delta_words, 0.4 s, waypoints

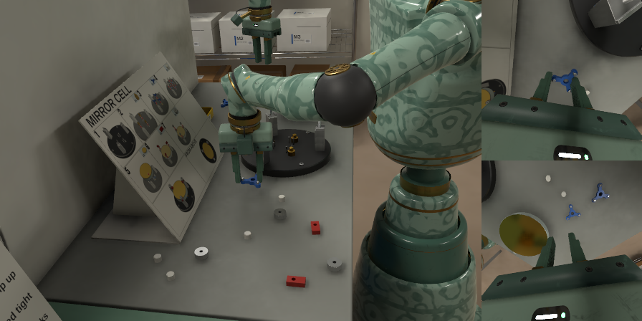R 33 431 1425, 0 100 0, -75 0 66, 27. L -26 544 930, -1 100 0, 100 1 -7, 37. Base. Camera 587, -4 48 88, 100 8 0

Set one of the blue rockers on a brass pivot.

R right 0 tipaway 0 L right 91 up 28 away 75 ccw 25 close 37 B500500500
